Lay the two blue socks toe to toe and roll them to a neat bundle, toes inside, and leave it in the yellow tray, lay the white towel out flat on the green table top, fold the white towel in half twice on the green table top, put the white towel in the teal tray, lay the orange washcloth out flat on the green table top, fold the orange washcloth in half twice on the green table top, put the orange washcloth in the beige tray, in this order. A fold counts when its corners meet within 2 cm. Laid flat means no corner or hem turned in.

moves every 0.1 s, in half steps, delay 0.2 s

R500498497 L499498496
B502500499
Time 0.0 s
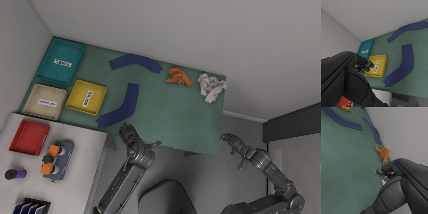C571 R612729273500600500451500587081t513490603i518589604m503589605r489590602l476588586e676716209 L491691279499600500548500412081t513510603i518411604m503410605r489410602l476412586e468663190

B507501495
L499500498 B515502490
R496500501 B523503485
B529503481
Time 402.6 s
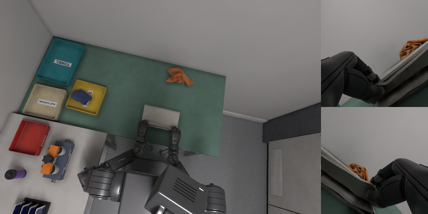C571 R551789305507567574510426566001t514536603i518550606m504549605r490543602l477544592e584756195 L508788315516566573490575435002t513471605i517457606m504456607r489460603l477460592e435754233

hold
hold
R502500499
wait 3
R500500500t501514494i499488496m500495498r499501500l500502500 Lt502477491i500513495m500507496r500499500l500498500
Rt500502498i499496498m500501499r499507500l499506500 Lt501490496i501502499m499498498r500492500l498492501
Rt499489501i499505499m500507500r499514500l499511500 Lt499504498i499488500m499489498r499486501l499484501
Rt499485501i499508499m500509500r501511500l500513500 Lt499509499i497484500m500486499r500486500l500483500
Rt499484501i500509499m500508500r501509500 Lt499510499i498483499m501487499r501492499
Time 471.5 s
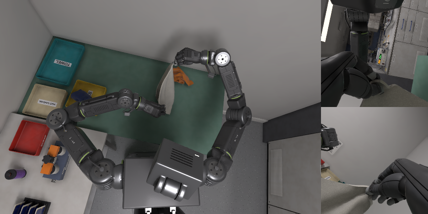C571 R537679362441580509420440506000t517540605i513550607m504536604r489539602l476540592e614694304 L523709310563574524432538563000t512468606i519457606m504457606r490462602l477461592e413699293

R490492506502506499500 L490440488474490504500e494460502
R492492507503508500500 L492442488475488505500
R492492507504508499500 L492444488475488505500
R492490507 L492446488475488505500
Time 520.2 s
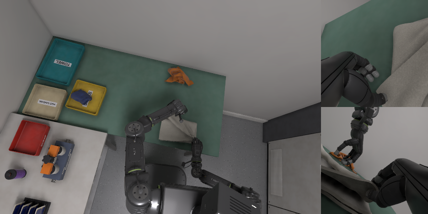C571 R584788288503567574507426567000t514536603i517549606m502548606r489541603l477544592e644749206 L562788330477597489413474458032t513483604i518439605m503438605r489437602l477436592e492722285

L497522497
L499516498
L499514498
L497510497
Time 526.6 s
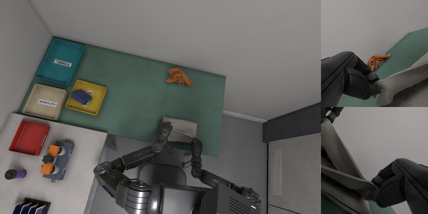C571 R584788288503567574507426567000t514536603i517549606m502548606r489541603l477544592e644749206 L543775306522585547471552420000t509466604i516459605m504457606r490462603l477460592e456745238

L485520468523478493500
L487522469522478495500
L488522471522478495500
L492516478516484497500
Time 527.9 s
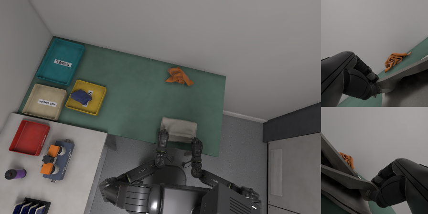C571 R584788288503567574507426567000t514536603i517549606m502548606r489541603l477544592e644749207 L539780298515571568491570429000t509466604i516459605m504457606r490462603l477460592e463751219

L494508484507498499500
L494510484507498499500
L496512483
L495514485504498499500
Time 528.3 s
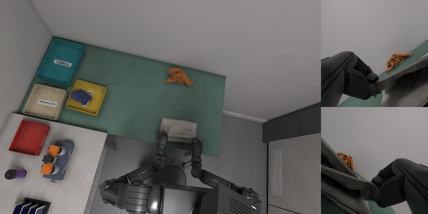C571 R584788288503567574507426567000t514536603i517549606m502548606r489541603l477544592e644749207 L538782296515569571492572431000t509466604i516459605m504457606r490462603l477460592e462751218

L497514487
L498514489
L499516490503500500500
L498516491
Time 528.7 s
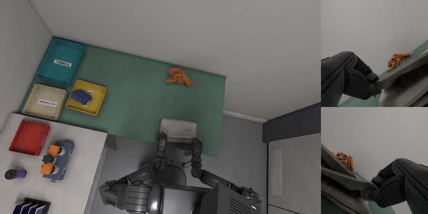C571 R584788288503567574507426567000t514536603i517549606m502548606r489541603l477544592e644749207 L538784294514567573493574433000t509466604i516459605m504457606r490462603l477460592e463751216

hold
L499506496
hold
hold
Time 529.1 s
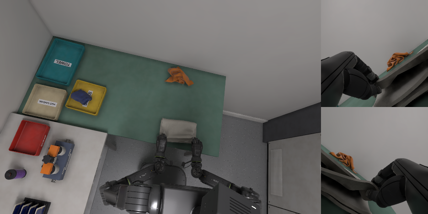C571 R584788288503567574507426567000t514536603i517549606m502548606r489541603l477544592e644749207 L537786293514566573493575434000t509466604i516459605m504457606r490462603l477460592e463752216

hold
L502484509497500500500
L506470519497502500500
L508458525496502501500
L510458523496502501500
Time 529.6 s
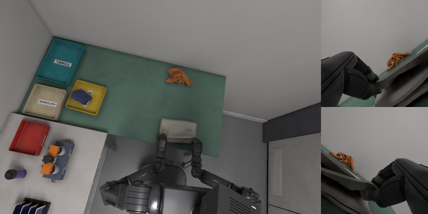C571 R584788288503567574507426567000t514536603i517549606m502548606r489541603l477544592e644749207 L538786293514567573493574433000t509466604i516459605m504457606r490462603l477460592e463752216

L510458521494502500500
L509460516494504500500
L508464512493502501500
L507466508493502501500
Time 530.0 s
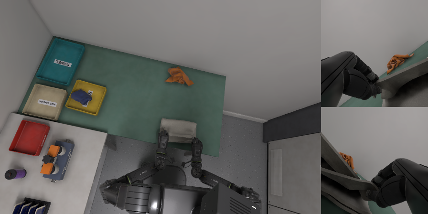C571 R584788288503567574507426567000t514536603i517549606m502548606r489541603l477544592e644749207 L539779297515569571492572431000t509466604i516459605m504457606r490462603l477460592e463752217

L507468505e497498515
L505468503496502501500
L505472503496500501500
L504476502494500502500
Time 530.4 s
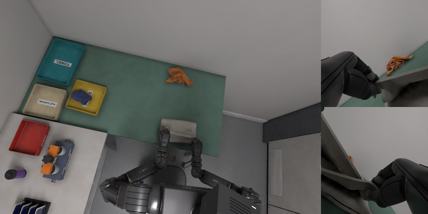C571 R584788288503567574507426567000t514536603i517549606m502548606r489541603l477544592e644749207 L541774299515572568491569429000t509466604i516459605m504457606r490462603l477460592e463752219

L503482500496500501500
L502490499
hold
hold
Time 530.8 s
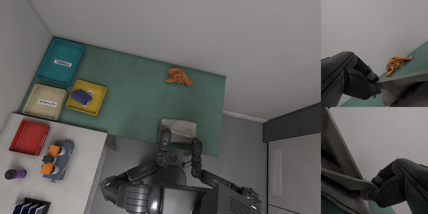C571 R584788288503567574507426567000t514536603i517549606m502548606r489541603l477544592e644749207 L541771299514574566490567427000t509466604i516459605m504457606r490462603l477460592e463752221

hold
L495506491502500499500
L491514484504498499500
L489522481506498498500
L489526478507498499500
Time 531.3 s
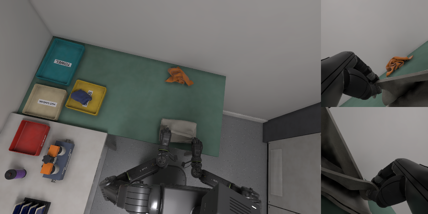C571 R584788288503567574507426567000t514536603i517549606m502548606r489541603l477544592e644749207 L541771299515574566491567427000t509466604i516459605m504457606r490462603l477460592e463752221

L489530478507498499500
L492530478
L493532480504498499500
L493532480506498498500
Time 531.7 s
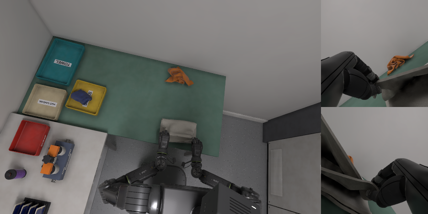C571 R584788288503567574507426567000t514536603i517549606m502548606r489541603l477544592e644749207 L539775296514571569492570429000t509466604i516459605m504457606r490462603l477460592e462751218

L493532480507498499500
L494534481507500499500
L496536483507500499500
L495536485
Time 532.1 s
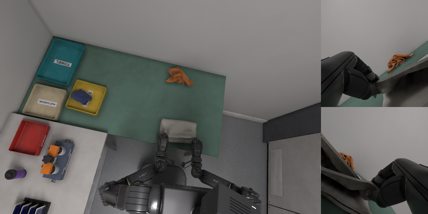C571 R584788288503567574507426567000t514536603i517549606m502548606r489541603l477544592e644749207 L538780293514569571493572431000t509466604i516459605m504457606r490462603l477460592e463751215

L497526490
L498516494
hold
hold
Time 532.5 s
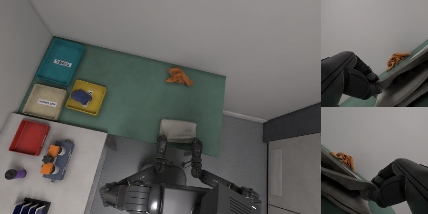C571 R584788288503567574507426567000t514536603i517549606m502548606r489541603l477544592e644749207 L538785291514567573493574433000t509466604i516459605m504457606r490462603l477460592e463751214

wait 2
Rt501513494i500489496m501495497r500502500l500501500 Lt505481492i500510496m499506497r499498500l500498501
Rt500501499i500498499m501502499r500508500l499507501 Lt504494497i501499500m499497499r499493500l498492501
Rt499488501i501507499m501509499r500514500l499513501 Lt504509500i502487501m499488500r499485501l499484501
Rt498483502i500510500m500511500r500517500l500513500 Lt504514500i502482500m500485500r499480500l500484500
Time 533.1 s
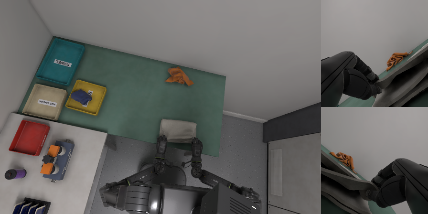C571 R584788288503567574507426567000t514536603i517549606m503548606r489542602l477544592e644749207 L538786291514567573493574433000t509466604i516459605m504457606r490462602l477460592e463752214

Rt498482502i500511500m500510500r500511500 Lt503516500i501482499m501486499r500485500l501486499
Rt499491500i500506500m500505500l501507499 Lt501509500i500490499m501493499r501492499l501493499
Rt500498500m500501500 Lt500503500i500497500m500498500l501496499
Rr500501500
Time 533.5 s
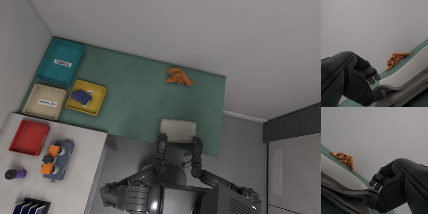C571 R584788288503567574507426567025t513521605i517558605m503558605r489558602l476557592e644749207 L538786291514567573493574433023t513478604i518443605m503443605r489443603l476443592e463752214

hold
Li500501500
R500498497i500499500 L499498496
R499496493 L498496494
R498492486 L497492487
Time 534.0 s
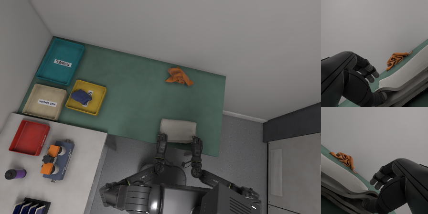C571 R584788288503567574507426567028t513519605i518560605m503560605r489560602l477562592e644749207 L538786291514567573493574433029t513481604i517440605m503440605r490440602l477439591e463752214

R499486477e503498479 L494488481
R498480470e503498466 L495484475
R500476469 L495480473
R498472470 L496478474
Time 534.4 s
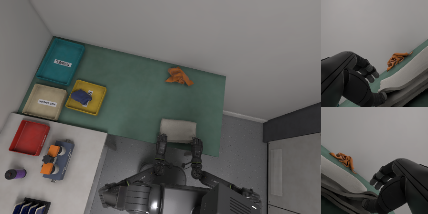C571 R584787285503567574507426567028t513519605i518559605m503560605r489560602l477562592e644749205 L537785289514567573493574433028t513481604i517440605m503440605r490440602l477439591e463751213

R499472477 L497474479
R501470483494498500500 L494472487496504501500
R506466492483492502500 L489470496483510504500
R510462499470484502500 L481464503473516505500
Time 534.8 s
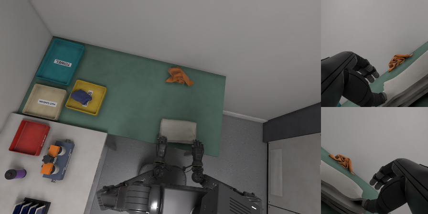C571 R583782281503568574507426567028t513519605i518559605m503560605r489560602l477562592e645748201 L536781285514567573493574433028t513481604i517440605m503440605r490440602l477439591e460750211

R513456502463480503500 L472458511466520506500
R515452505461478504500 L464452513461520507500
R515448508461478504500 L453446516460522505500e416430565
R519444513460478503500 L448442519460522505500
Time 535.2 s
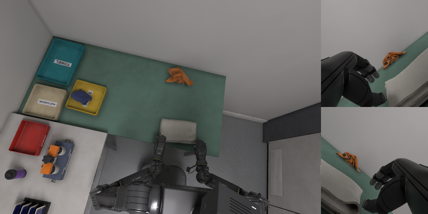C571 R585777280497578562503438578028t513519605i518559605m503559605r489560602l477562592e651744201 L533776286517578561486563424028t513481604i517440605m503441605r490440602l477439591e454745212

R523440517460478503500 L444440524460522505500
R520448514466482503500 L452448520466518506500
R512466508 L468466512
R507482502489494502500 L484482503489506502500
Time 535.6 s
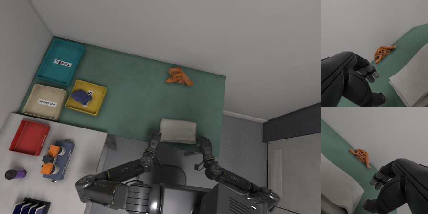C571 R588769282490590543494456590028t513519605i518559605m503559605r489560602l477562592e661735207 L525768289521589540474545414028t513481604i517440605m503441605r490440602l477439591e440733223

hold
hold
hold
hold
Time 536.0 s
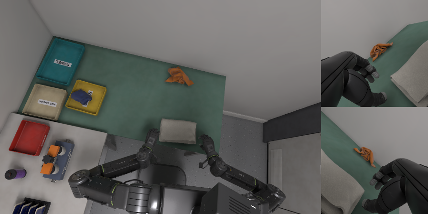C571 R589766283487592536491463592028t513519605i518559605m503559605r489560602l477562592e665730211 L522765290521592533470538412028t513481604i517440605m503441605r490440602l477439591e435725229

R495512512492502497500
R489526528485506495500
R486536539479508491500
R484540540478508490500
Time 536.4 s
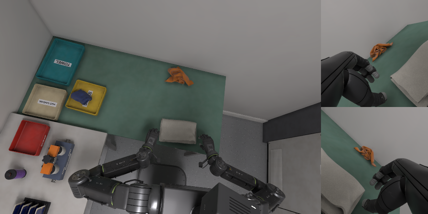C571 R589767284488593534491465593028t513519605i518559605m503559605r489560602l477562592e664731211 L522765290521592533470538412028t513481604i517440605m503441605r490440602l477439591e435725229

R483540536475508490500
R485538531475508490500
R488538523475508490500
R492540518477506491500
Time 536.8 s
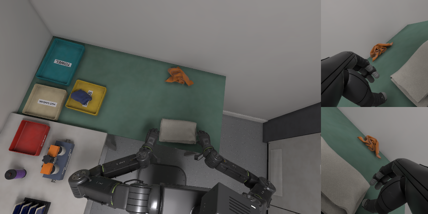C571 R587774290494597522494477597028t513519605i518559605m503559605r489560602l477562592e658737219 L522765290521592533470538412028t513481604i517440605m503441605r490440602l477439591e435725229

R495544510484504493500
R498546504e484508509
R499548498
R500548497
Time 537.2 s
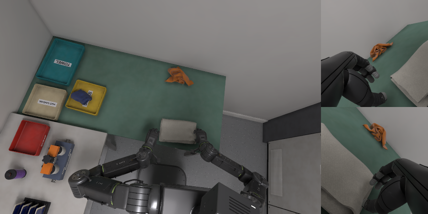C571 R586781292499599511496489599028t513519605i518559605m503559605r489560602l477562592e652740225 L522765290521592533470538412028t513481604i517440605m503441605r490440602l477439591e435725229

R500540497
R500532497
hold
hold
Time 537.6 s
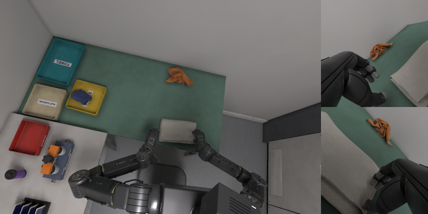C571 R586788292500600510497490599028t513519605i518559605m503559605r489560602l477562592e651742224 L522765290521592533470538412028t513481604i517440605m503441605r490440602l477439591e435725228

hold
hold
R502494499
R502484499
R502472499
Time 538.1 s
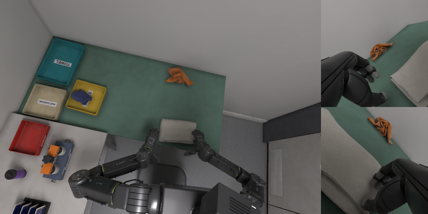C571 R586790292500599510497490599028t513519605i518559605m503559605r489560602l477562592e650742223 L522765290521592533470538412028t513481604i517440605m503441605r490440602l477439591e435725229

R500460497
R500452497
R503450497
R505450496505498503500
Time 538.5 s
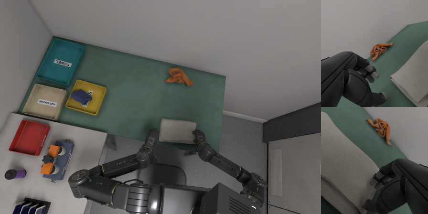C571 R586786292500599510497490599028t513519605i518559605m503559605r489560602l477562592e651741224 L522765290521592533470538412028t513481604i517440605m503441605r490440602l477439591e435725229

R510452494508496506500e527478498
R516454488512492508500
R526456488512492508500
R537456484513492510500
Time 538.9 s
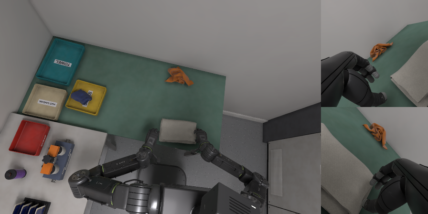C571 R586778292498599512496488599028t513519605i518559605m503559605r489560602l477562592e653739224 L522765290521592533470538412028t513481604i517440605m503441605r490440602l477439591e435725229

R544456483513492510500
R550456481513492510500
R550460478512492508500
R537470484510494505500
